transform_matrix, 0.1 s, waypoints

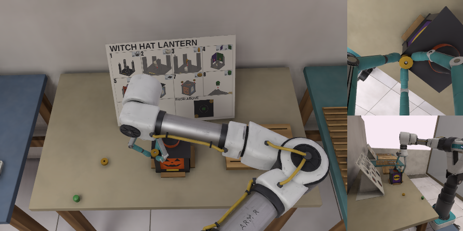R 482 -168 129, 0 0 -100, 19 -98 0, 22, tips 0 -16 199, 16 11 199, -16 7 199. Base. Camera 8 -271 1048, 55 4 -83, 1 -100 -4
matrix: 0.981 0.193 -0.002 0.482 0.193 -0.981 0.000 -0.168 -0.002 0.000 -1.000 0.129; gripper: 0.022; thumb: 0.000 -0.016 0.199; index: 0.016 0.011 0.199; middle: -0.016 0.007 0.199
base: 0.000 0.000 0.000

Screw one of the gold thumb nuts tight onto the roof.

matrix: 0.704 0.711 -0.001 0.482 0.711 -0.704 0.000 -0.170 -0.001 -0.001 -1.000 0.131; gripper: 0.026; thumb: 0.000 -0.018 0.199; index: 0.018 0.012 0.199; middle: -0.017 0.009 0.199
base: 0.000 0.001 0.000
